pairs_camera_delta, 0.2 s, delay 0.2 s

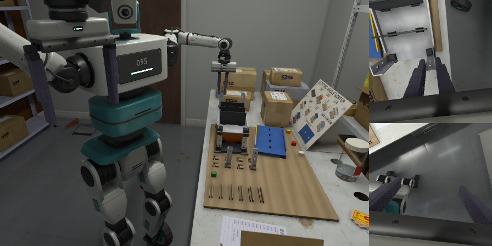R -203 -33 515, -1 90 44, -64 33 -69, 128. L 209 -173 1407, -1 90 43, -99 -7 12, 21. Base. Camera 684, 1 -90 -44

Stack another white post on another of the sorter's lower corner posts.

R: position x=+0 y=+0 z=+0 | L: position x=+0 y=+10 z=+5 rotation rx=-0.1 ry=+0.0 rz=+0.0 grip=+15
